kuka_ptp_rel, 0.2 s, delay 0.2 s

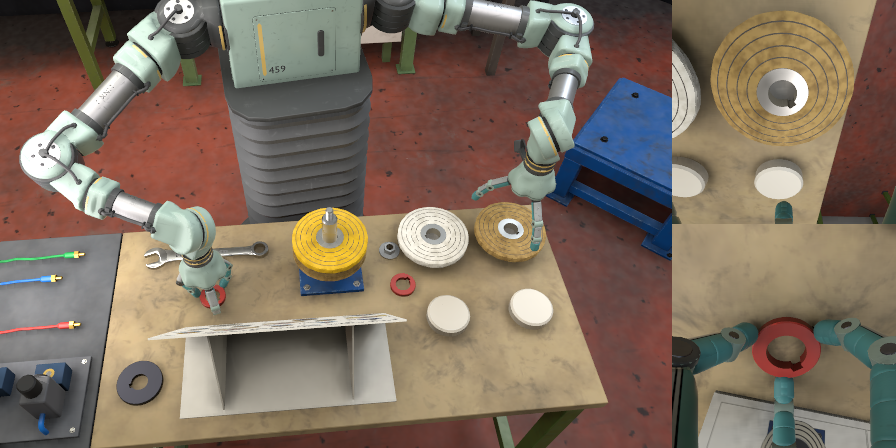R joints 68 52 -94 112 -138 90 146, 422 -259 815, 0 0 -100, 34 94 0, 51, tips 0 -32 147, 31 17 147, -30 17 147. L joints 70 74 -79 109 -129 101 119, 411 432 912, 0 0 -100, -43 90 0, 142, tips 0 98 136, 85 -49 136, -85 -49 137. Torso joints 398. Base. Camera 1102 -131 1936, -58 13 -80, 21 98 0

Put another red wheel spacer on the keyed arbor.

R: PTP_REL {A1 2.05, A2 0.58, A3 0.32, A4 1.93, A5 0.86, A6 2.05, A7 -0.58}
R: GRIP(34.9)
L: PTP_REL {A1 -0.01, A2 0.05, A3 0.01, A4 0.05, A5 0.01, A6 -0.03, A7 0.01}
